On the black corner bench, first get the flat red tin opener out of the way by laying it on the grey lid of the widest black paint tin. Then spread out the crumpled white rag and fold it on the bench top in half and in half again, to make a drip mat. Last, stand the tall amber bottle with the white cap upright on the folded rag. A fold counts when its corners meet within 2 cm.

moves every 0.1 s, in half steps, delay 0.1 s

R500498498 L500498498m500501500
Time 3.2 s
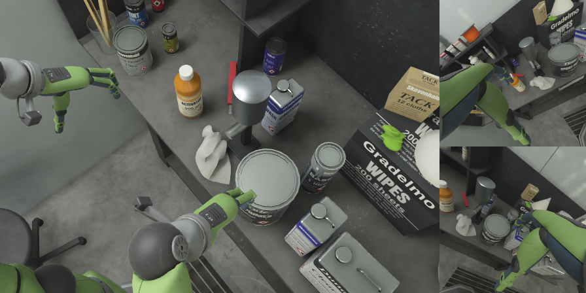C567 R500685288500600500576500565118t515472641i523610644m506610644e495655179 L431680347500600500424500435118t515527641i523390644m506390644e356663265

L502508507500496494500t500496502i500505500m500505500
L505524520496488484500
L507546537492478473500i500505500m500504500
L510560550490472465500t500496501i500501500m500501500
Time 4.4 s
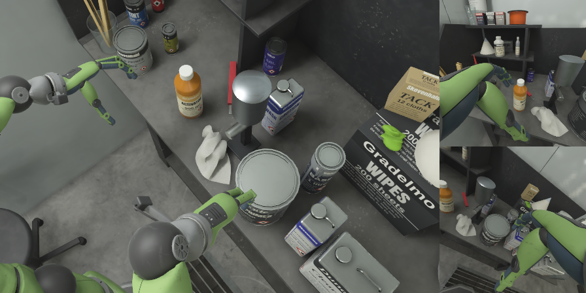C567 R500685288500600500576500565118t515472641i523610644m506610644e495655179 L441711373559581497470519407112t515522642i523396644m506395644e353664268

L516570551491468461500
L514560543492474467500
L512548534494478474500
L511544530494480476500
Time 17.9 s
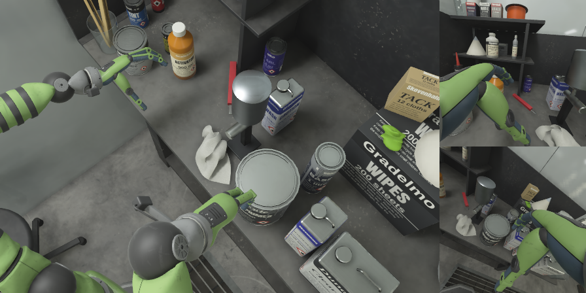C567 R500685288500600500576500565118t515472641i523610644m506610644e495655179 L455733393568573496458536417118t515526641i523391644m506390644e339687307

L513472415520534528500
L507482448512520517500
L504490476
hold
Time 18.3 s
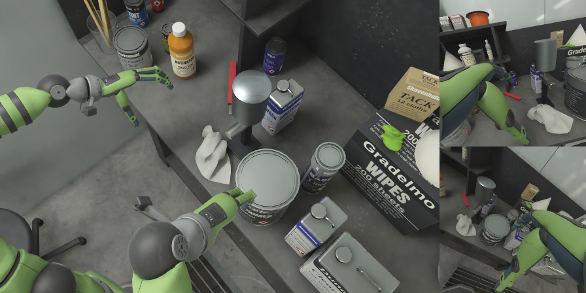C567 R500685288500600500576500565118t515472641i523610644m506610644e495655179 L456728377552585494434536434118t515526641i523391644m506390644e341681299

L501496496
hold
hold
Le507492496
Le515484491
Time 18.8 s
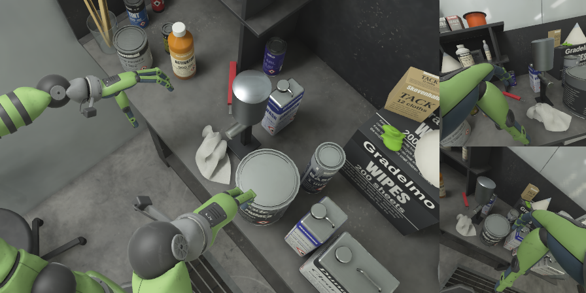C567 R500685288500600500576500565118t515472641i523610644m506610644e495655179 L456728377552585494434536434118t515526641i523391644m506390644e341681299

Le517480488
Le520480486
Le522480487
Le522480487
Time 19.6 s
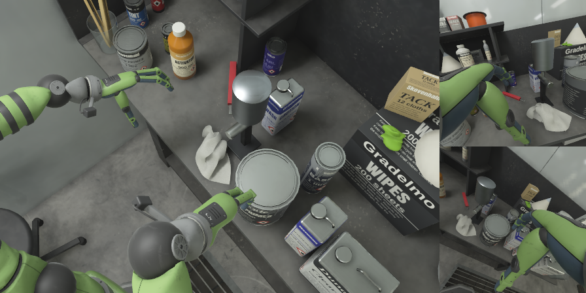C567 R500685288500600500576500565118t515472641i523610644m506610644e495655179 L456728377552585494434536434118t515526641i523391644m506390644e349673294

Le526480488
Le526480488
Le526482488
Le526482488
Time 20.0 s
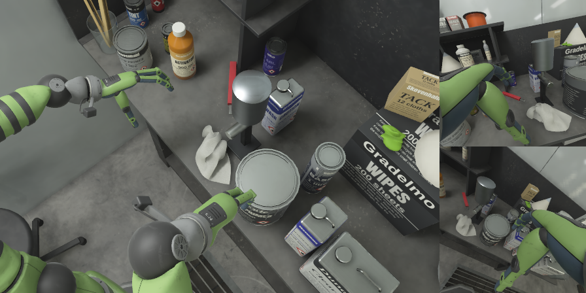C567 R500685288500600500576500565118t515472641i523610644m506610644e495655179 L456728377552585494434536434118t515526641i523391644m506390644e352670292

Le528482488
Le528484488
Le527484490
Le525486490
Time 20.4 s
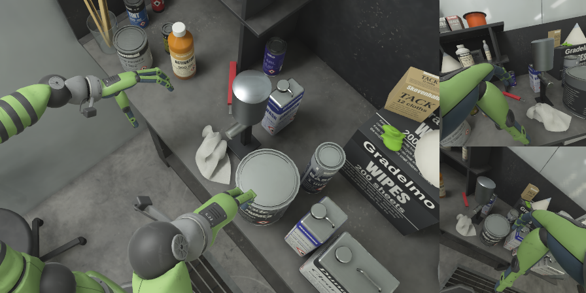C567 R500685288500600500576500565118t515472641i523610644m506610644e495655179 L456728377552585494434536434118t515526641i523391644m506390644e357666290

Le525486492
Le525488492
Le522488493
Le522490493
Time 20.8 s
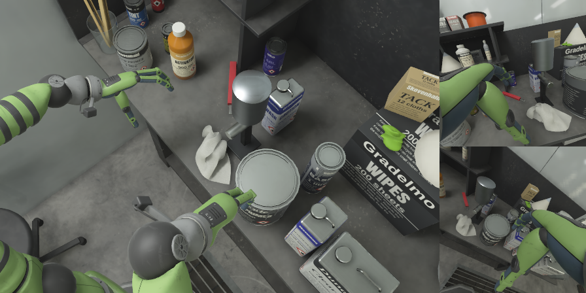C567 R500685288500600500576500565118t515472641i523610644m506610644e495655179 L456728377552585494434536434118t515526641i523391644m506390644e363663287

hold
Le520492495
hold
Le522490495
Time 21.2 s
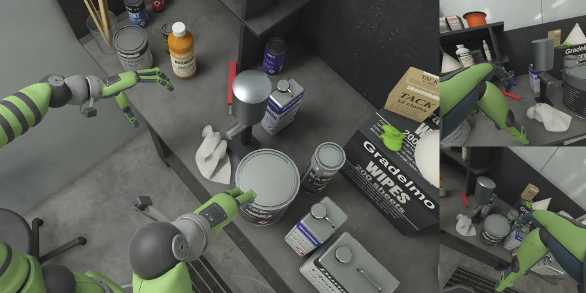C567 R500685288500600500576500565118t515472641i523610644m506610644e495655179 L456728377552585494434536434118t515526641i523391644m506390644e365662286

hold
L500500498500502500500t500495502i500501500m500501500e523492498
L516508508505508505500t500489502i500507500m500507500e535494517
L537518526511516513500t500488504i500512500m500511500
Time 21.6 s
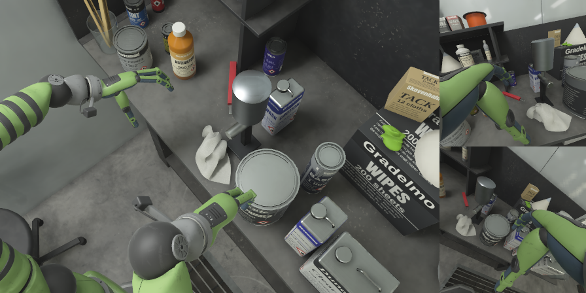C567 R500685288500600500576500565118t515472641i523610644m506610644e495655179 L456728377552585494433536435118t515524642i523391644m506391644e371660286

L563532545517526523500t500489500i500511500m500512500
L580542559521534530500t500492499i500511500m500512500
L588550568525538533500t500493499i500512500m501512500
L592550569527540534500t499493501i500512500m501512500
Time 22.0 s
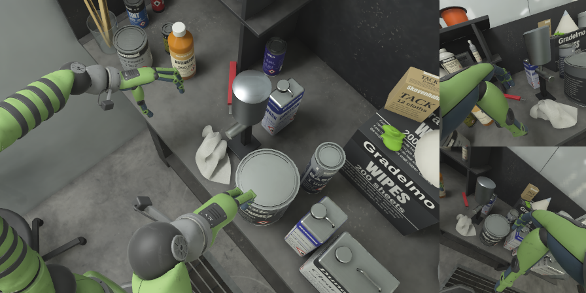C567 R500685288500600500576500565118t515472641i523610644m506610644e495655179 L467735386537593496418530452088t516509644i523407644m506406644e387662302

L593550567527538534500t499494501i500512500m500512500
L591550564527538534500i500512500m500512500
L589552564527538534500t501494499i500511500m500511500
L589554566527540534500t500495500i500505500m500505500
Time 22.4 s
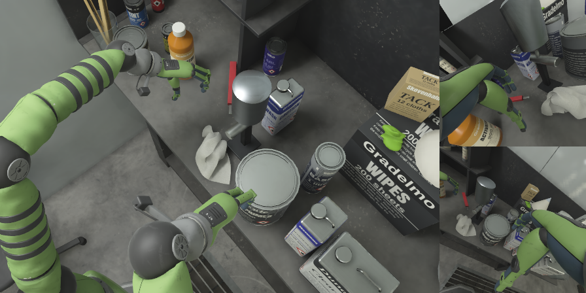C567 R500685288500600500576500565118t515472641i523610644m506610644e495655179 L481745398518598503405518476069t515505645i523421644m506420644e403668314

L587556565525538531500t500491501i500503500m500504500
L583560562524532529500t500493501i500501500m500501500
L573564562516522518500i500506499m500504499
L565568560t500499500i500501500m500501500
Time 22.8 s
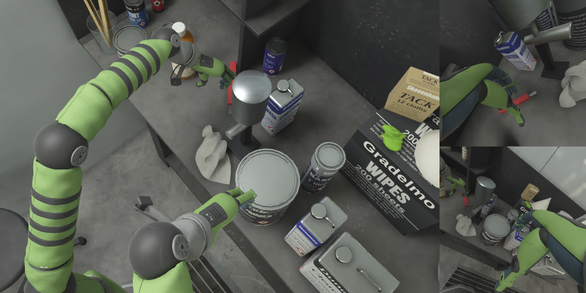C567 R500685288500600500576500565118t515472641i523610644m506610644e495655179 L497756412500599517400499502054t515496646i523427644m506427644e424682327

L555572559504502501500t500499500
L552572556t500491501i499503499m500502499
L546564549t500496500i500499500m500499500
L537554540t500498500
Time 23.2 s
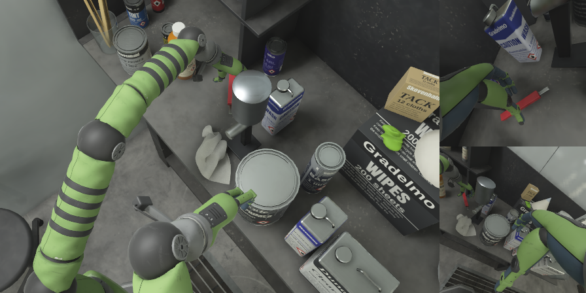C567 R500685288500600500576500565118t515472641i523610644m506610644e495655178 L510771425497598520400495506046t515490646i523431643m506429643e439705339

L525534525
hold
hold
hold
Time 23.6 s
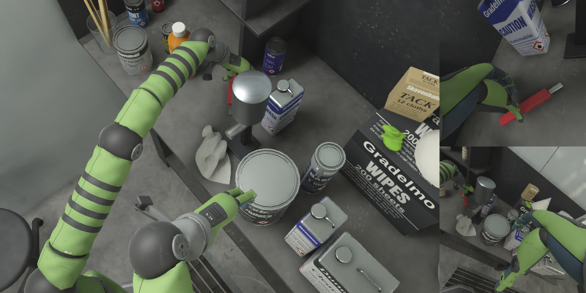C567 R500685288500600500576500565118t515472641i523610644m506610644e495655178 L514778430497598520400495506047t515490646i523428644m506427644e442713342

hold
L500508498
L499520498
L499534498
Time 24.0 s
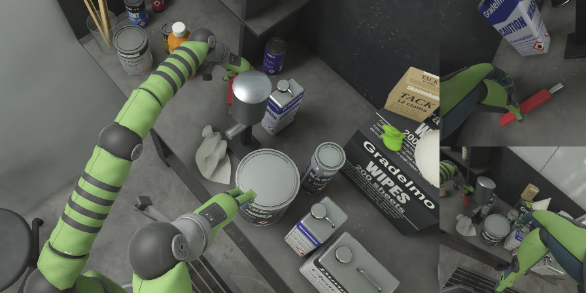C567 R500685288500600500576500565118t515472641i523610644m506610644e495655179 L514778430497598521400496506048t515490646i523428644m506427644e442713342

L497538497
L497538497
L499530498
L499518496
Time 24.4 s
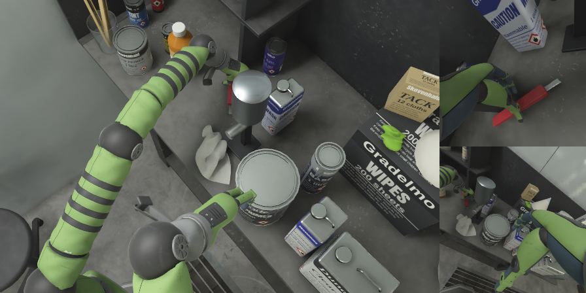C567 R500685288500600500576500565118t515472641i523610644m506610644e495655179 L513785430497598521400496506048t515490646i523428644m506427644e442715343

hold
hold
L499506498i501498501
hold
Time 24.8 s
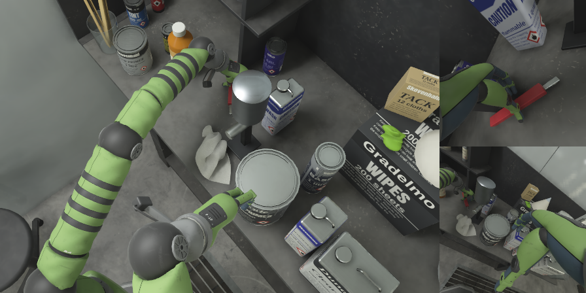C567 R500685288500600500576500565118t515472641i523610644m506610644e495655179 L514786430498598521400496506047t515490646i523429643m506427644e442715343

Li501497501
Lt500497500i501501501m500503500
Lt500491501i500507501m500508500
Lt500488501i500511501m500512500
Lt500488500i500512500m500512500
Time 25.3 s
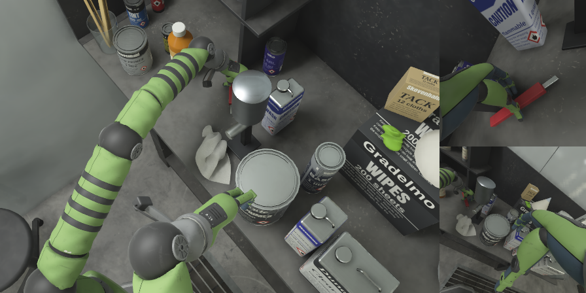C567 R500685288500600500576500565118t515472641i523610644m506610644e495655179 L514786430498598521400497506038t515485647i523432644m506433644e442715343

Lt500489500i500513500m500512500
Lt500499500i500502499m500500499
Lt501492501i499505497m500500498
Lt501484501i498509496m500502497
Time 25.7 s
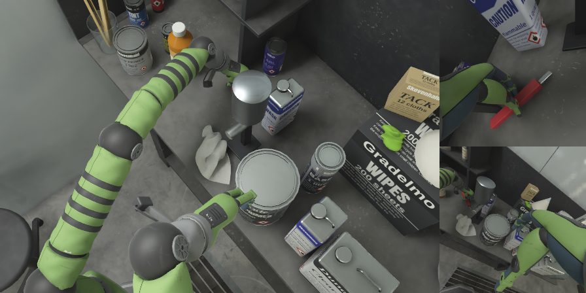C567 R500685288500600500576500565118t515472641i523610644m506610644e495655179 L514786430498598521400497506025t515480647i523439645m506441645e442715343

Lt501482500i499511496m500504498
Lt501483499i499512496m499506498
hold
Lt501484500
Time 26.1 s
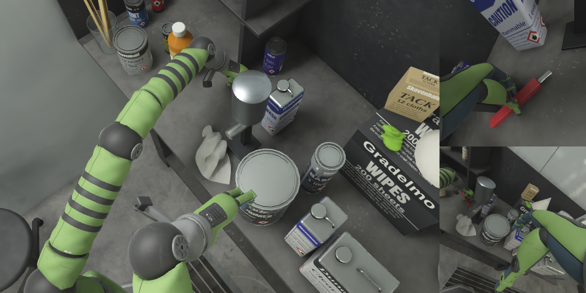C567 R500685288500600500576500565118t515472641i523610644m506610644e495655179 L514786430498598521400497506024t515477647i523438643m506440643e442715343

hold
hold
R503504497502500500500t500505502i500495500m500494500 L485488486
R508508494504502501500t500511502i500489500m500489500 L470470472
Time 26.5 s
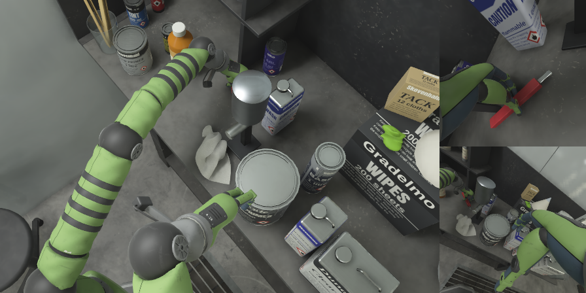C567 R500685288500600500576500565118t515472641i523610644m506610644e495655179 L514786430498598521400496506024t515477647i523438643m506440643e442715343

R513514491506502501500t500512502i500488500m500488500 L456444454
R516516487505502503500t500508503i500488500m500488500 L448424444e458396454
R517518488505502503500t500510500i500488500m500488500 L442418436
R517520488507504504500i500488500m500488500 L440418433
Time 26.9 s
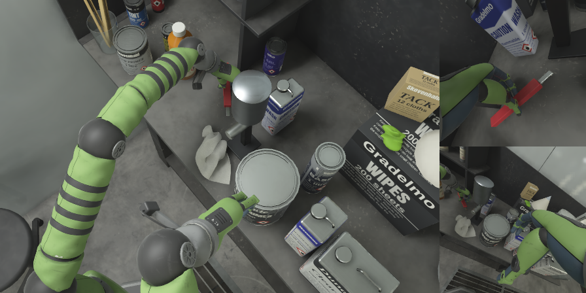C567 R503688287499600503577499564095t515484645i523595644m506595644e496655176 L505777422497598521400496506023t514477647i523438643m506440644e435700338

R517520490508504502500t500505498i500488500m500488500 L439420429500496502500
R519520490508502502500t500505500i500488500m500488500 L438418427500492502500
R519520490506502501500t500507499i500488500m500488500 L439420421498490501500
R519520488505504503500t500509500i500488500m500488500 L439420421498490500500
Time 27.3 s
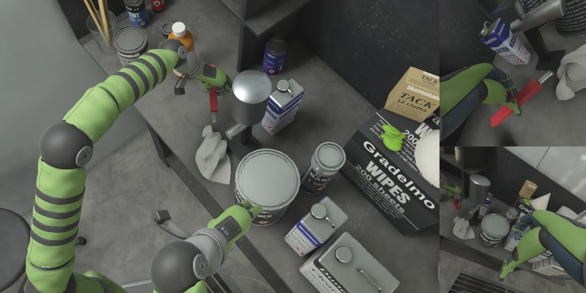C567 R506692286497600507578498563072t515492645i523579644m506579644e497655171 L494762409496598521400495503023t514477647i523438643m506440644e423681326

R517520490507504504500t500507501i500490500m500490500 L440422419498490500500
R517520490507502504500t500510501i500495500m500495500 L440420419500488500500
R517520490508502502500t500510501i500497500m500497500 L447422415500488502500
R519520490506502501500t500511501 L456422411500490502500
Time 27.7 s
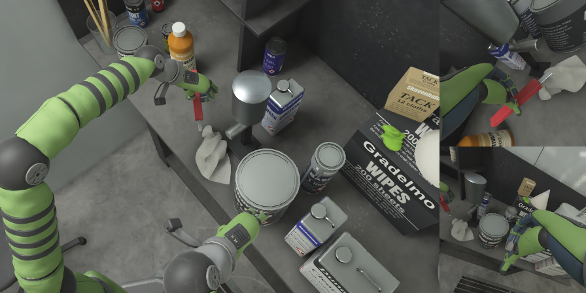C567 R509696285495599511579497561049t515503646i523568644m506568644e498655167 L482747394495598521400496496023t514477647i523438643m506440644e409667312

R519520490506504501500t499500500 L477428402500490502500
R519520490507504504500t500506501i499495499m500497499 L500434395498492500500
R517520488507504504500t500502500i500499500m500499500 L527446391498494500500
R519520490508502502500t500504500i500501500 L545454394500496502500
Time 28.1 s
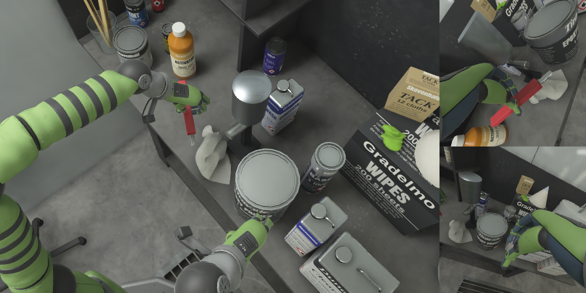C567 R513700284493598516581496559038t515512647i523564643m506565643e498656162 L480734373494598520401496489023t514477647i523438643m506440644e391660297

R517522490506502501500t500503500 L561462396500496502500t503484499i498512496
R517520490506502501500t500505500i500497499m500499499 L567466397500496500500
R517520490507504504500t500512501i499492498m500497499 L573470399498496500500
R517520490507504504500t500501500i501500500m500501500 L578474404500496500500t502491500i498509497m500504498
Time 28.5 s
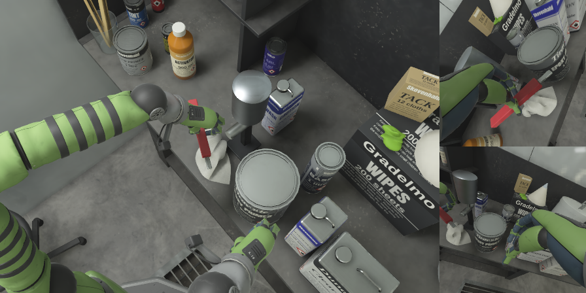C567 R516704283493598520582495558034t515516647i523564643m506565643e499656160 L490728356493598520401495487023t515477647i523438644m506440644e389659294

R517520490508504502500i501504501 L586482412
R517520490506502501500 L594488421
R517520492506502501500 L602496431
R517520492505502503500 L606502438t501488500i499511497m500505498e587498489
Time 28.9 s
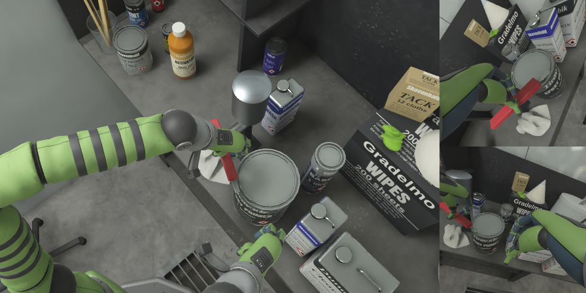C567 R520708282491597524583494556035t515516647i524566644m506566643e499657157 L507725341492598520401495486024t516478647i522438644m506440644e397658293

R517520492507504504500 L609506445t501486500
R517520490508504502500 L606508446t501484500i499513496m500506498
R517520490508502502500 L589522456
R515520491506502501500 L568536468
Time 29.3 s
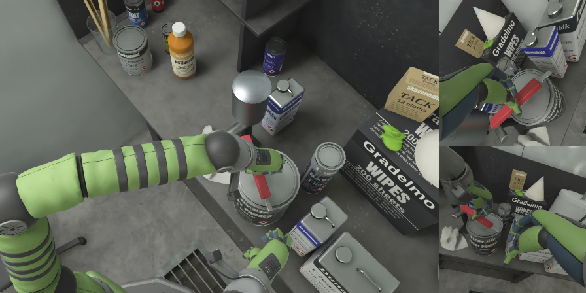C567 R523712281490595528584493554035t515516647i524566644m506566643e499657154 L527727330492598520401495486024t515477647i523438644m506440644e414658291

R512516493505502503500 L539542483
R510512494 L521538491
R505506495502502500500 L507522498
L500508498
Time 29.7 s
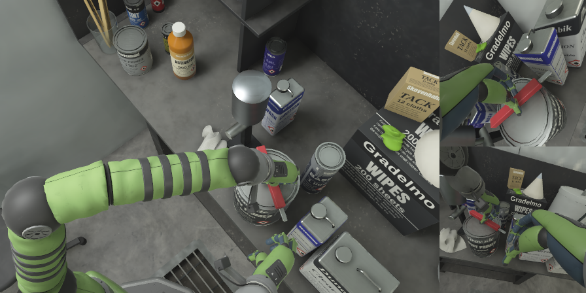C567 R526715280489594531585493552035t515516647i524566644m506566643e499657152 L535735327492598520401495486023t515477647i523438644m506440644e424660290

hold
hold
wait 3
R496498499 L496498501
hold
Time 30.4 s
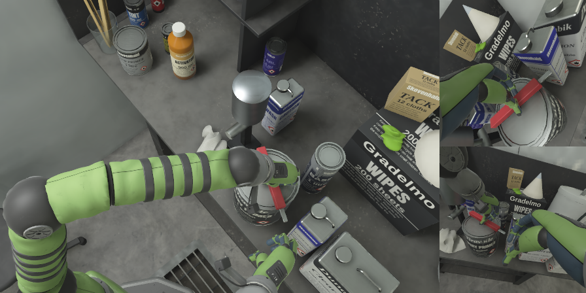C567 R526716280489594532585492552035t515516647i524566644m506566643e499657152 L535735327492598520401495486023t515477647i523438644m506440644e424660290

hold
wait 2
L499502498
L498506500
L498510500
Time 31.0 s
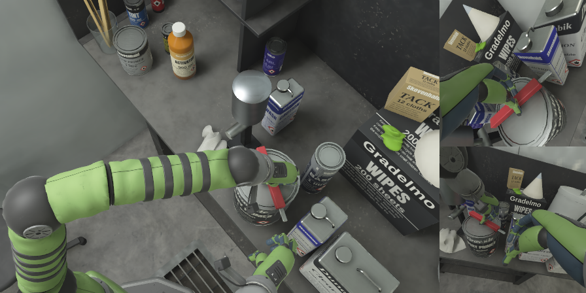C567 R526715280489594532585492552035t515516647i524566644m506566643e499657152 L535735327492598520401495486023t515477647i523438644m506440644e424660290

L498512500
L499512498t501485500
L498498500t501485500i498512496
hold
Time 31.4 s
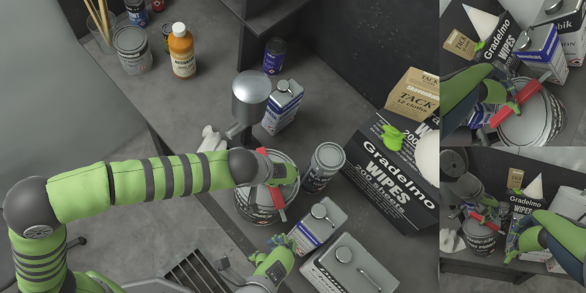C567 R526715279489594532585492552035t515516647i524566644m506566643e499657152 L535736327493598520401496486024t515478647i523439644m506440644e424660290

hold
L497498497
hold
hold
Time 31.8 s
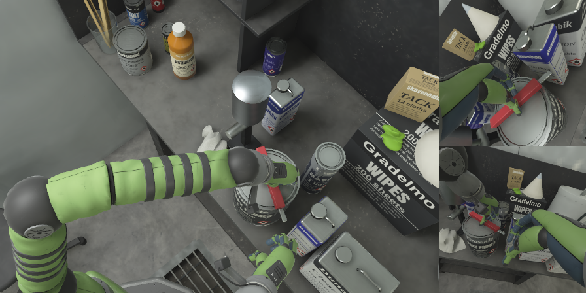C567 R526716280489594532585492552035t515516647i524566644m506566643e499657152 L535736327492598520401495486024t515478647i522438644m506440644e424660290

Lt501490500i499508497m500503498
Lt500498500i500502499m500501499
Lt500501500i500499500m500499500
Lt500502500i500499500m500499500
Lt500502500i500498500m500498500
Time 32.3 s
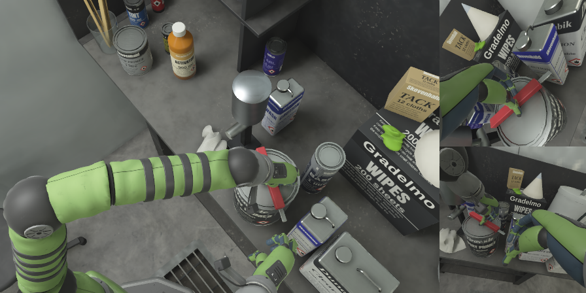C567 R526715280489594532585492552035t515516647i524566644m506566643e499657152 L535736327492598520401495486027t515480647i523437644m506439644e424660290

Lt500502500i500498500m500497500
Lt500507500i500493500m500493500
Li500495500
hold
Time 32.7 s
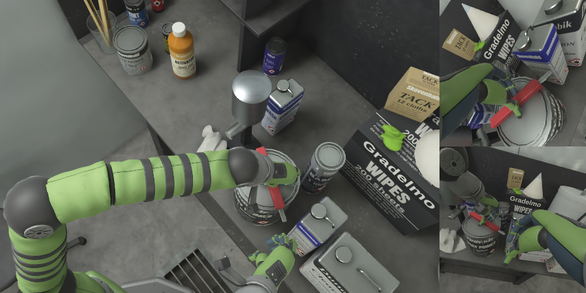C567 R526715280489594532585492552035t515516647i524566644m506566643e499657152 L535736327492598520401495486039t514486647i522431644m506432644e424660290

Li501499500m500499500
Li501499500
L498496500
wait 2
L497492497i500501500
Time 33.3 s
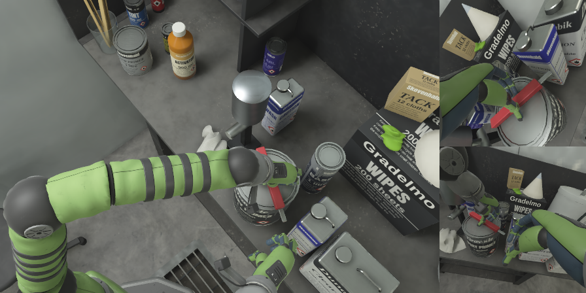C567 R526715280489594532585492552035t515516647i524566644m506566643e499657152 L535736327492598520401495486042t514487647i523430644m506431644e424660290

L495480495
L489464495499498498500
L477448502495496497500i500501500
L455446515489494495500
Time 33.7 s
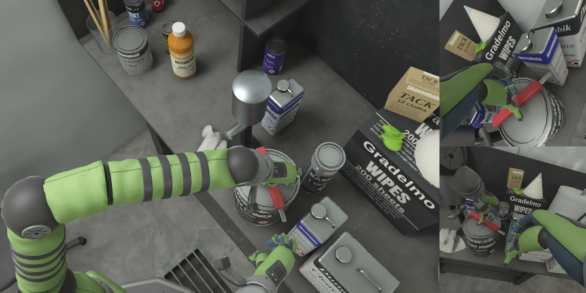C567 R526716280489594532585492552035t515516647i524566644m506566643e499657152 L534732327493598519401496485041t514487647i523431644m506431644e421659290

L427466537480490491500
L403490556472486487500
L390504567467484485500
L390508569465484485500
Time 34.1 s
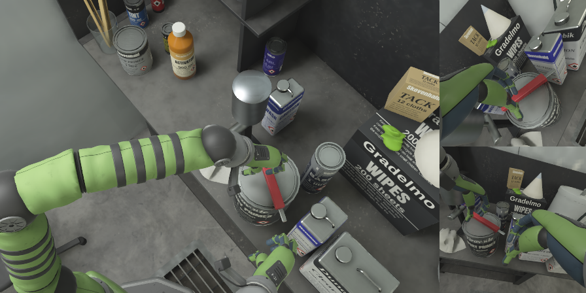C567 R526715280489594532585492552035t515516647i524566644m506566643e499657152 L521727334498600505402500479041t514487647i523432644m506431644e406659294

L393514572465482483500
L399522576467482483500
L406532579470484486500
L413542583472486489500
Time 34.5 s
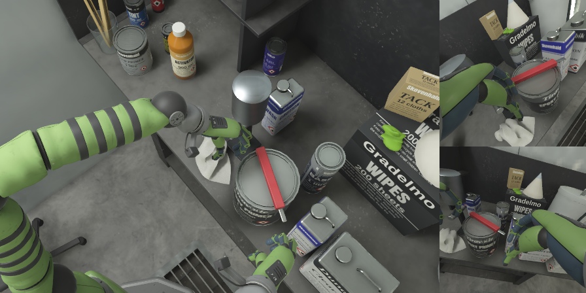C567 R526715280489594532585492552035t515516647i524566644m506566643e499657152 L504729345508599486405503469041t514487647i523432644m506431644e396659297

L423550586474488489500
L426556589474488489500
L429558587474488487500
L429558587474486487500
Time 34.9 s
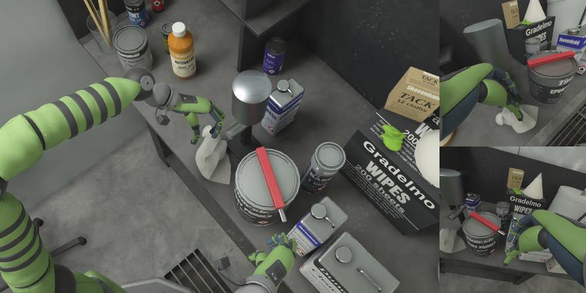C567 R526715280489594532585492552035t515516647i524566644m506566643e499657152 L489738360517594470408504460041t514487647i523432644m506431644e395662302

L432560588474486487500
L445564589474486487500
L471572592472486487500e552558587
L498580588470484486500
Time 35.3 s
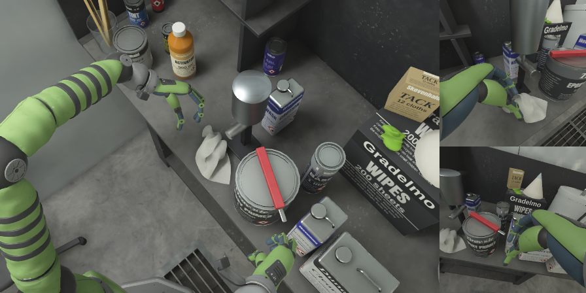C567 R526715280489594532585492552035t515516647i524566644m506566643e499657152 L478749377528585456413504452041t514487647i523432644m506431644e400668314

L526586577468484486500
L538590561472486487500
L545590536484492492500
L540586514495496497500
